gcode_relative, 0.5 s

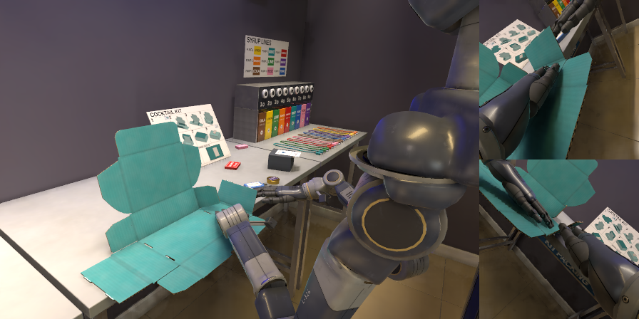R 471 -241 869, 41 19 -89, 82 36 45, 29, tips 56 104 74, 25 142 98, 4 153 102, -18 145 97, -40 122 85. L 515 -72 838, 19 -24 -95, -58 75 -31, 30, tips 56 -104 74, 26 -143 97, 4 -154 101, -18 -145 98, -40 -123 85. Base. Camera 56 608 1368, 52 -79 -31, -83 -56 4

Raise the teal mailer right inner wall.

T1 G91 G1 X8.0 Y7.7 Z5.3 A-0.3 B0.0 C5.1 S30.4
T1 M100 (index) 2.3 1.2 -2.8
T2 G91 G1 X0.1 Y-0.3 Z-0.1 A0.0 B0.0 C0.0 S15.0
T2 M100 (middle) -0.1 0.4 1.1
